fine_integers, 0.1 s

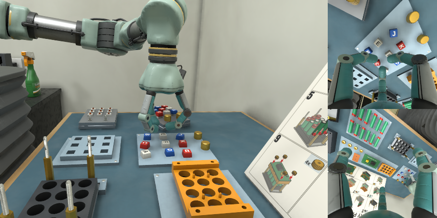R 419 -294 1076, 0 0 -100, 0 100 0, 142, tips 0 -82 147, 71 41 147, -71 41 147. L 520 21 843, -1 0 -100, 98 -18 -1, 25, tips 0 21 132, 18 -10 133, -18 -10 133. Camera 456 -429 1025, 15 95 -28, 99 -15 4
41917,-29369,107559,1,-31393,-13,14210,0,-8183,14668,7073,4074,14674,-7075,4073,14674,52025,2080,84338,-24110,-20071,121,2490,0,2061,13244,1788,-990,13257,-1764,-1005,13294

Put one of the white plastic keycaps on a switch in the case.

41916,-29333,107574,4,-31392,1,14210,0,-8180,14669,7073,4070,14675,-7073,4070,14675,53285,765,82477,-22408,-21985,-9,2472,0,2037,13228,1730,-986,13247,-1697,-1003,13279
